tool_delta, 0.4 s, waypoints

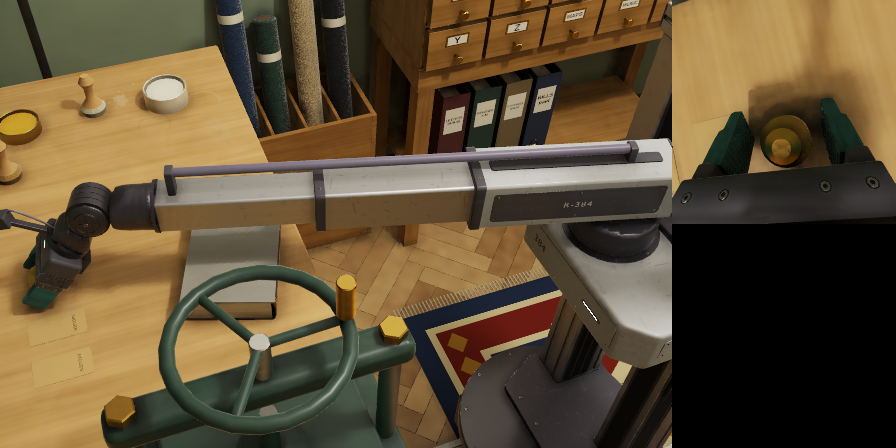R -491 995 798, -62 77 -16, -25 0 97, 66. Base. Camera 1024, 0 73 68, 100 0 0

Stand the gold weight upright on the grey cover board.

R500500500500500500447 B500500500
